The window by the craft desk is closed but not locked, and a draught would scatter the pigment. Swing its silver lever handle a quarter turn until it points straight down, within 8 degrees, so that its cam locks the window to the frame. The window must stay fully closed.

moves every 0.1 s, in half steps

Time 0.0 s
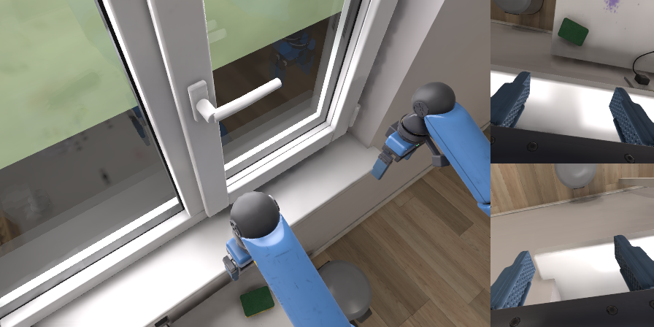C557 R590673361500600500417500444094e633636297 L501671300500600500417500444094e544636237

hold
L501496502501498502500
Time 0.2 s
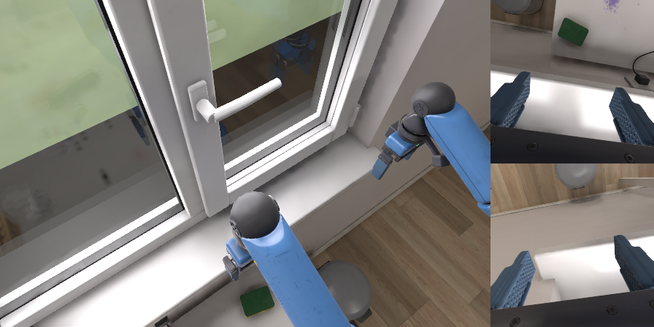C557 R590673361500600500417500444094e633636297 L501671300500600500417500444094e544636237

L503492505506492505500
L507482513517480513500
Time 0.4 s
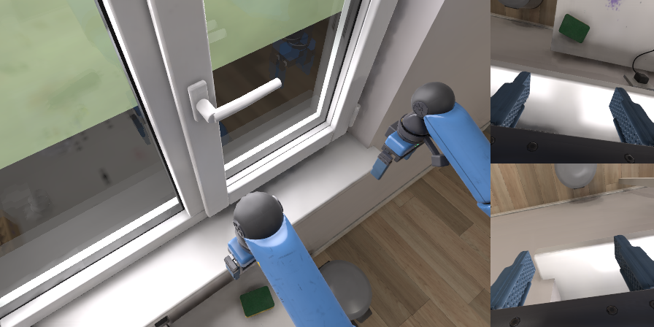C557 R590673361500600500417500444094e633636297 L501670300498600502419500442094e544636236

R502498499 L508468521527466520500
L511452526538458522500
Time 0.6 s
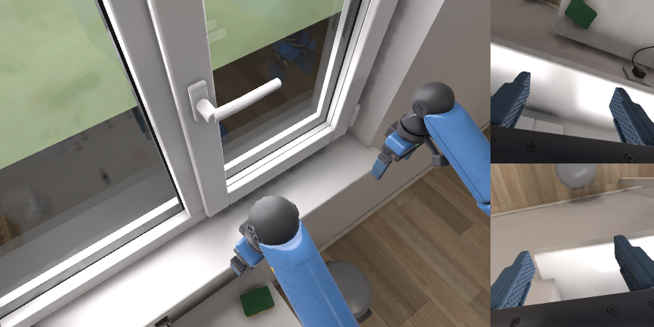C557 R590673361500600500417500444094e633636297 L502666304487598514430501429094e547640234

L517440530545454522500
L517430530550454518500
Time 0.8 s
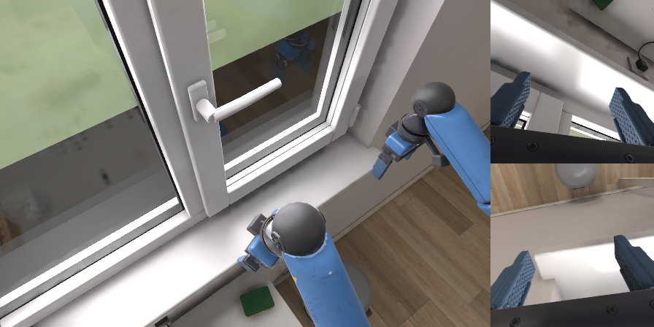C557 R590673361500600500417500444094e633636297 L504659307476593528443510418094e551645232

L517422530552456514500
L515416528556458509500
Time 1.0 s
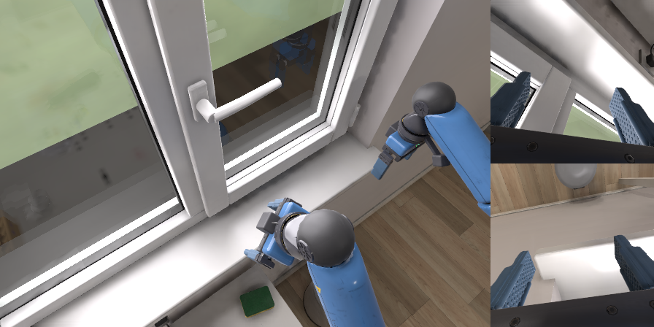C557 R590673361500600500417500444094e633636297 L506649310465584542456525414094e555648230

L517408530559462507500
L517400530561464503500
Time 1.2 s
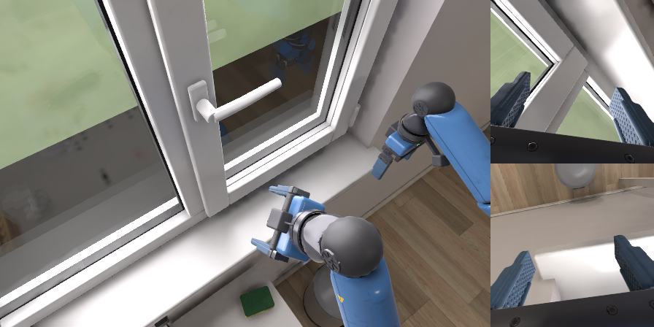C557 R590673361500600500417500444094e633636297 L507639313457572554468544416094e558651229

L517396530563468499500
L517390530566474497500
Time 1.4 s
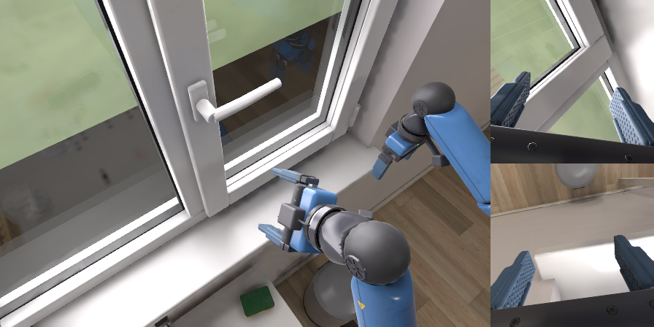C557 R590673361500600500417500444094e633636297 L509627317450558565478564426094e560652229

L518386532569476493500
L516382533569480490500
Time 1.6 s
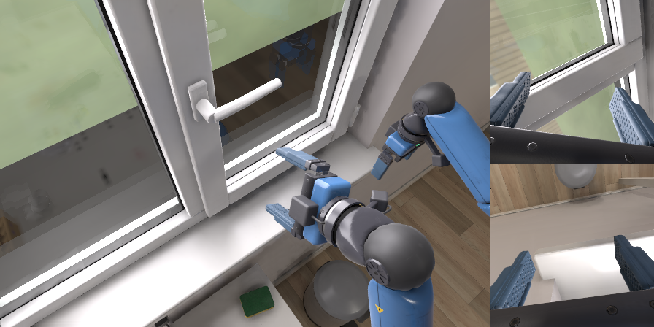C557 R590673361500600500417500444094e633636297 L511615320446541573486582444094e562652230

L514378534571486489500
L513382535570492487500
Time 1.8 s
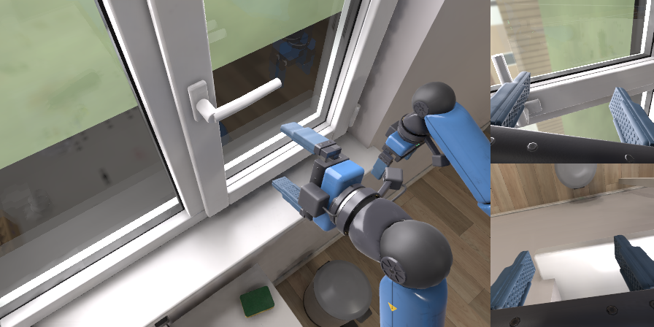C557 R590673361500600500417500444094e633636297 L512604323444528578491592461094e563651231

L513388535567496487500
L508412529552498490500
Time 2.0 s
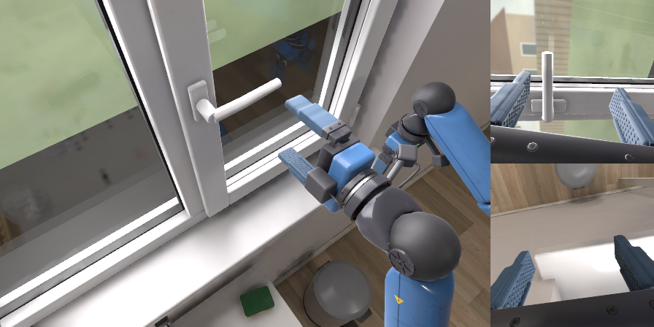C557 R590673361500600500417500444094e633636297 L514590327444507582498599490094e564649233

L504446517530500493500
L503474508515502497500
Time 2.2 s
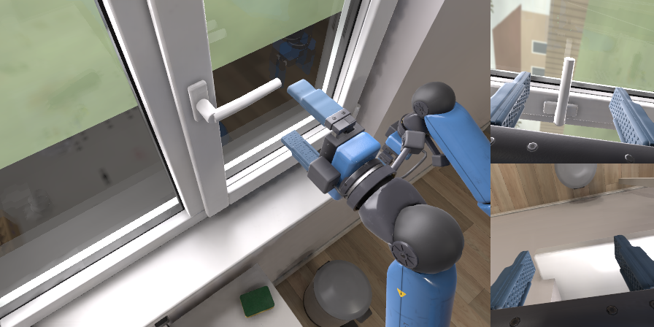C557 R590673361500600500417500444094e633636297 L514585329444501583500600499094e564648235

hold
hold
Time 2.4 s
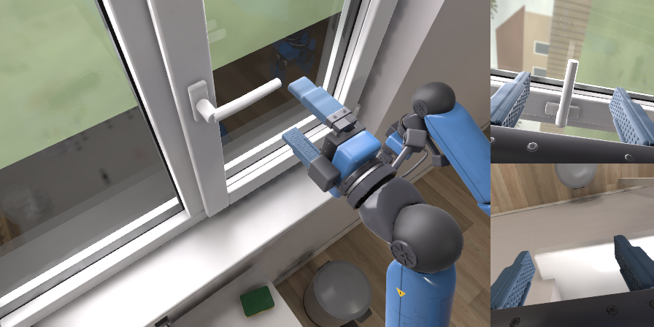C557 R590673361500600500417500444094e633636297 L514584329444500583500600500094e564648235

L498500501500500500460
L494500509500500500460
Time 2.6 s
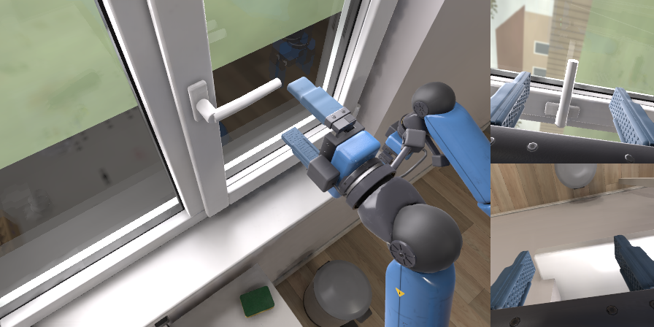C557 R590673361500600500417500444094e633636297 L514585329444500583500600500094e564648235

L488498518500500500460
L481496528500500500460
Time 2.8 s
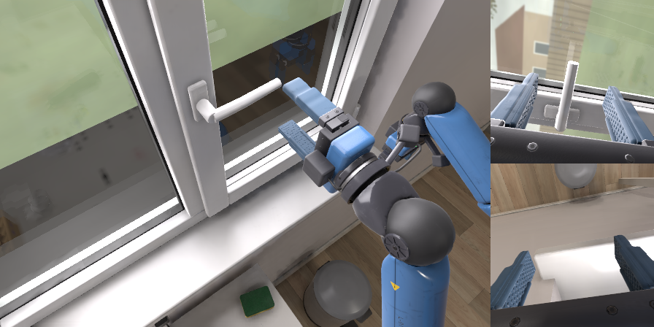C557 R590673360500600500417500444094e633636297 L512584332444500583500600500070e563647236

L474494539500500500465
L470496541
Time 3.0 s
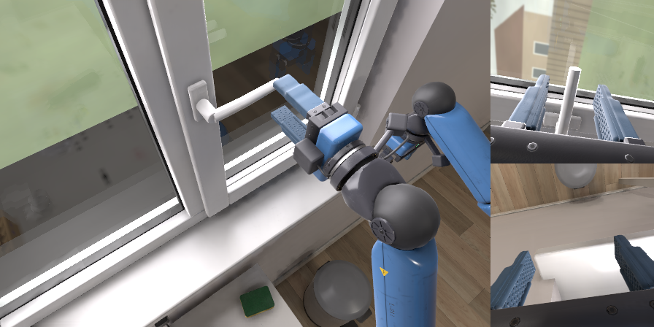C557 R590673361500600500417500444094e633636297 L510584335444500583500600500054e562644238

L474498539
L479498530
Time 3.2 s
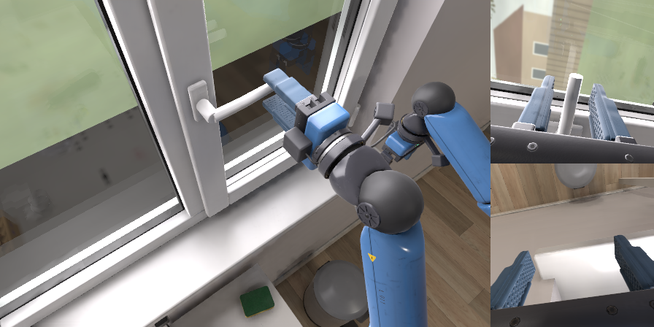C557 R590673361500600500417500444094e633636297 L506584341444500583500600500043e560642240

L485498520500500500460
L491498511500500500460
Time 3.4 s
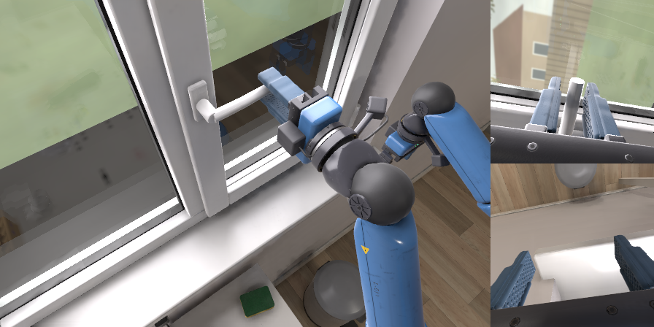C557 R590673361500600500417500444094e633636297 L505584343444500583501600500022e559640241

L496500505500500500472
L498496501501500502500
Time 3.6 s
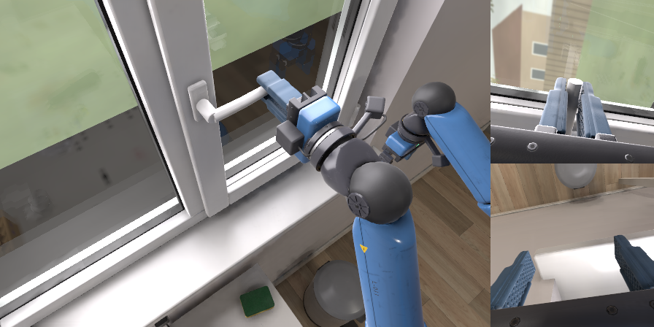C557 R590673360500600500417500444094e633636297 L505584343444501583501600500017e559640241

hold
hold
L496514505497500507500
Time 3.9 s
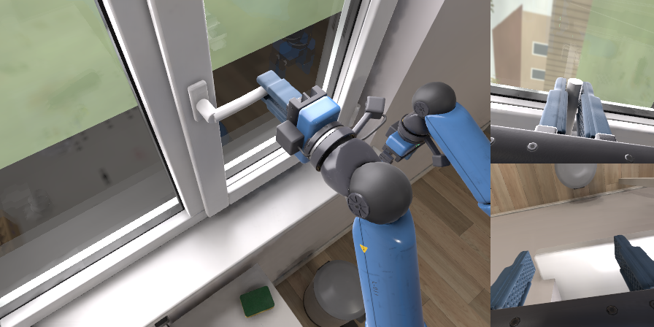C557 R590673360500600500417500444094e633636297 L505584343444500583500600500017e559640241

L491534509492500513500
L487554507482500523500
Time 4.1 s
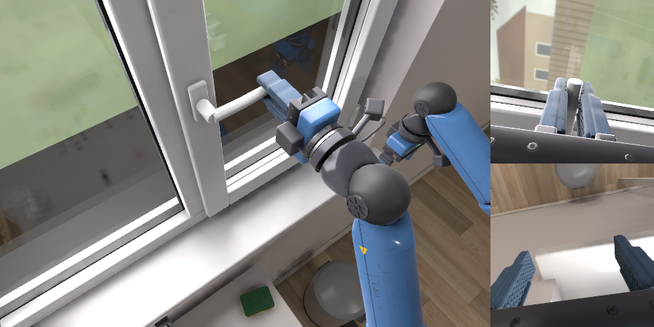C557 R590672360500600500417500444094e633636297 L505584343444497583497600501017e559640241

L483572504473500531500
L480574502469498532500
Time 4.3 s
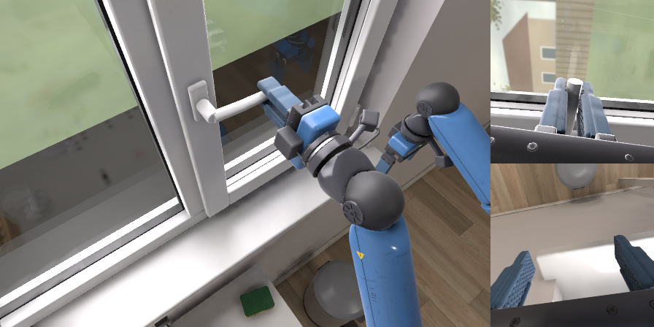C557 R591672360500600500417500444094e633636297 L504587343444496583488599496017e559642239

L476572500468498530500
L470568497469496529500
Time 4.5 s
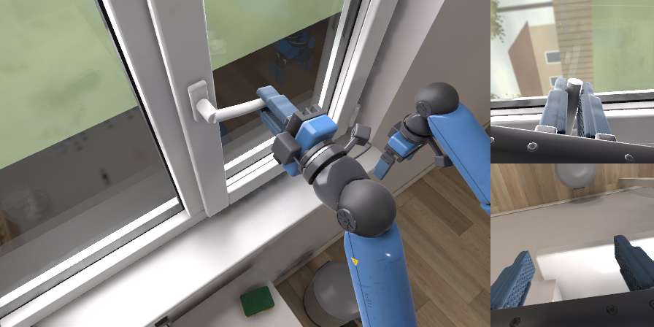C557 R591673360500600500417500444094e633636297 L504592342445496583472595486017e559645237

L467566494469496529500
L464562491469496529500
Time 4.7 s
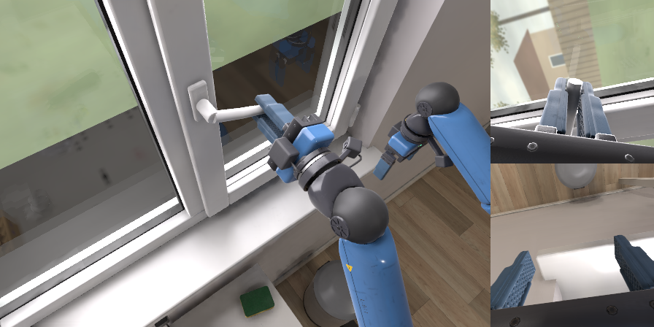C557 R591672360500600500417500444094e633636297 L502595342445496584460589478017e559646235

L460560489469496529500
L455558485471494531500
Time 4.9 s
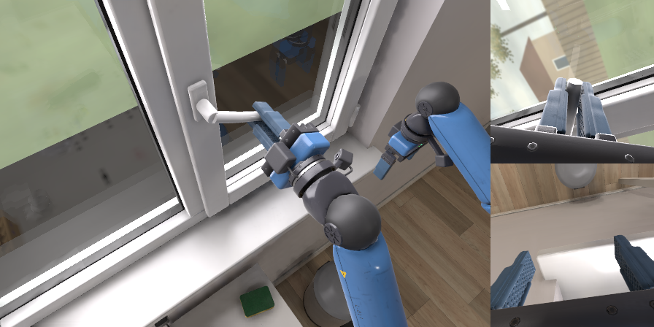C557 R591673360499600500417500444094e633636297 L501598341446497584450582471017e559648233

L451554483471494531500
L447550481471494531500
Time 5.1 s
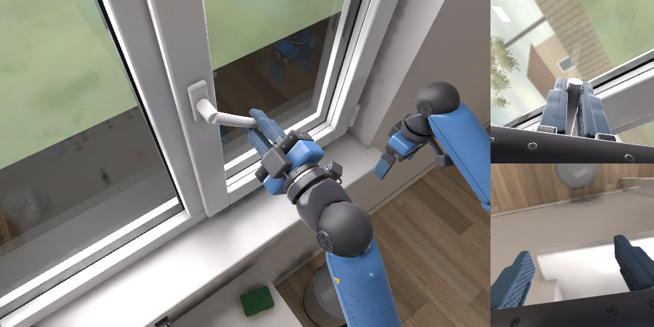C557 R591673360499600500417500444094e633636297 L499601339446497584440572465017e558649231

L445546478471492531500
L442542477473492531500
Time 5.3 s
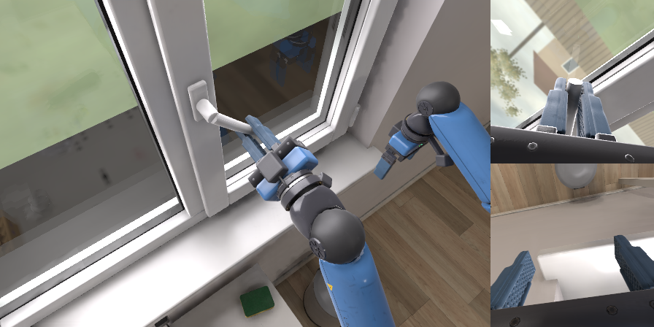C557 R591673360499600500417500444094e633636297 L497603338446498584434564460017e557650229

L440536474473492531500
L437532474473492534500
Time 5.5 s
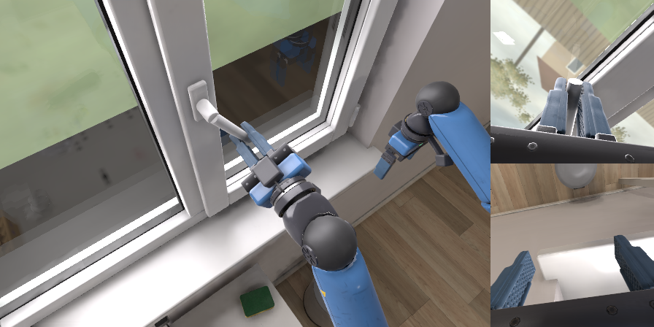C557 R591673361499600500417499444094e633636297 L494606336446498584426549454017e556651228

L436526472474492533500
L433520472474492533500
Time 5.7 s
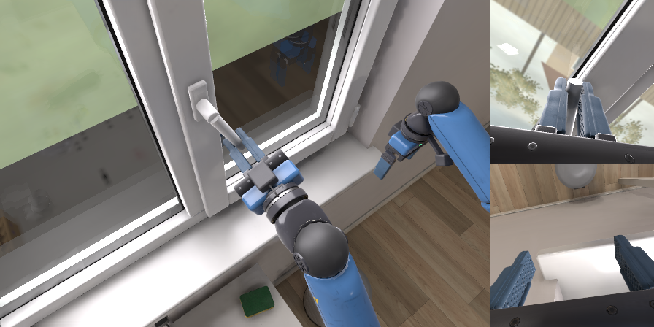C557 R591673361499600500417499444094e633636297 L491608334446499584421535450017e555652226

L432516470474492533500
L432510470477492533500
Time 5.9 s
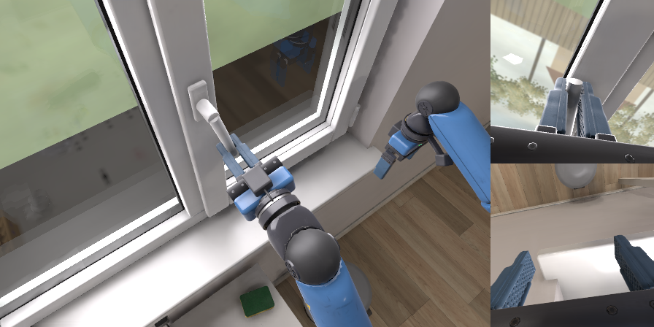C557 R591673361499600500417499444094e633636297 L488609332446500584417521448017e554652225

L436504472479492532500
L441502476483492524500
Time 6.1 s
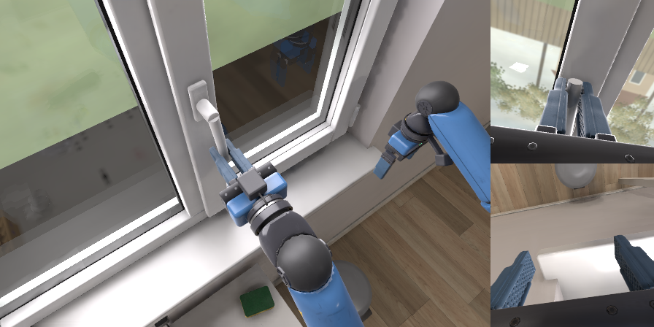C557 R591673361499600500417499444094e633636297 L485609330446500584416507447017e553652224

L447498481488494518500
L455498485
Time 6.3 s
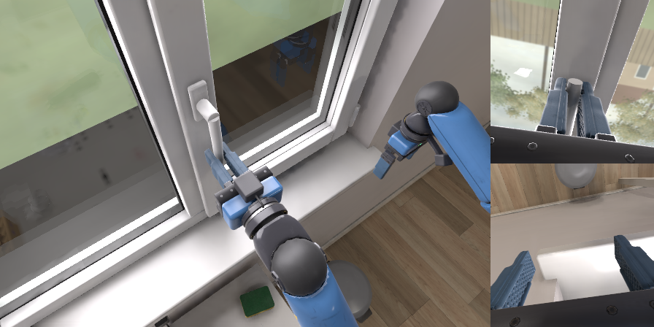C557 R591673361499600500417499444094e633636297 L484609329447500585415499447017e552652223

L459498487499492506500
hold
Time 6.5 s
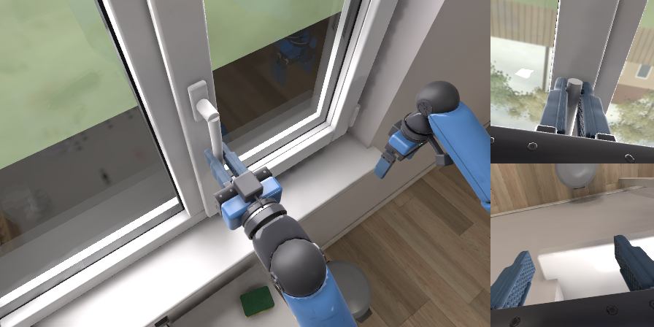C557 R592673361499600500417499444094e633636297 L484609329447501585415499447017e552652223

hold
L473498493501492502540
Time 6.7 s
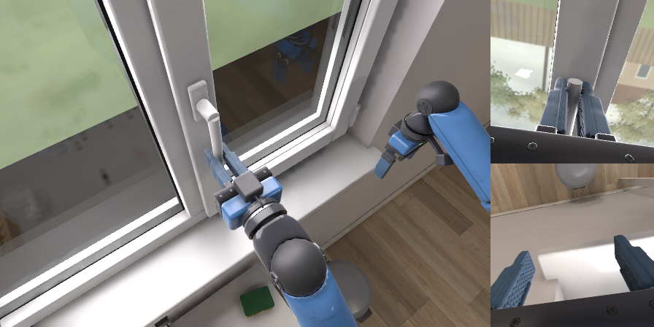C557 R592673361499600500417499444094e633636297 L484609329446501584416499446017e552652223

L487498495503492500540
L492498496503494500540
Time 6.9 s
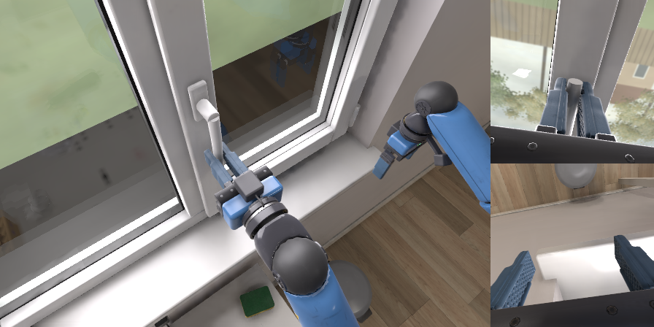C557 R591673361499600500417500444094e633636297 L484609329445501584416499445017e553652224

L498498494503496500540
L505498487501498502540
